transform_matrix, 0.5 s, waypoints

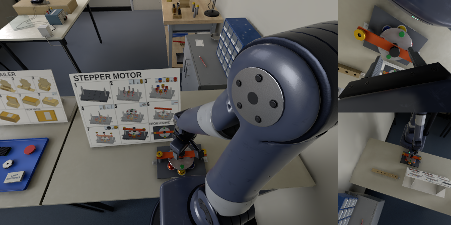R 276 77 138, 0 0 -100, -71 70 0, 70. Base. Head -3 53. Camera 15 149 758, 60 -4 -80, -6 -100 0
matrix: -0.701 -0.713 -0.003 0.276 -0.713 0.701 -0.004 0.077 0.005 -0.001 -1.000 0.138; gripper: 0.070
base: 0.000 0.000 0.000
head: -0.061 0.924

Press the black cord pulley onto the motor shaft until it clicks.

matrix: -0.705 -0.709 -0.006 0.276 -0.709 0.705 -0.003 0.077 0.006 0.002 -1.000 0.216
base: 0.000 0.001 0.000
head: -0.059 0.924
